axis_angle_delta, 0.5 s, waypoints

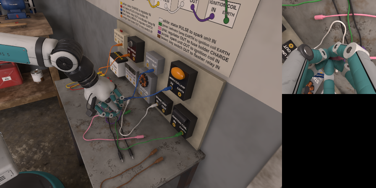R 505 -323 128, 44 -21 -88, 20 97 -13, 7, tips 0 -10 145, 12 -8 145, 5 14 145, -5 8 144, -10 -4 144. Base. Camera 216 -711 553, 59 55 -59, 71 -70 5

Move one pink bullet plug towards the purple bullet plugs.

position: 0.4 6.6 0.0; rotation: -0.04 0.17 0.98 12.0; gripper: 0.0; thumb: 0.0 0.4 -0.2; index: -0.9 0.7 -0.5; middle: -0.3 -1.0 -0.5; ring: 0.3 -0.5 -0.3; little: 0.6 0.2 -0.3
base: 0.0 0.0 0.0
